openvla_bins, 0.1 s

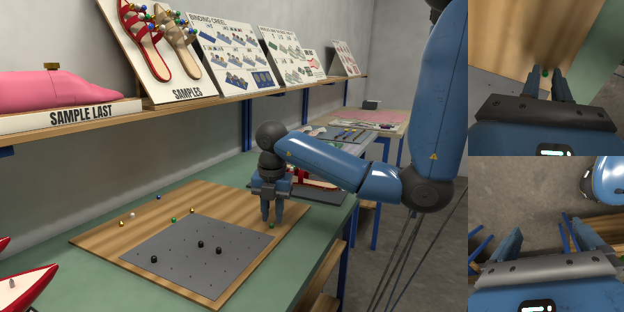R 747 225 1341, 0 96 28, -53 24 -81, 94. L 99 155 834, 6 90 44, 94 10 -33, 25. Base. Camera 1243, 0 -96 -28

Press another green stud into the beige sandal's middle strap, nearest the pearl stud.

128 128 128 128 128 128 255 128 132 129 128 128 128 68 128 128 128
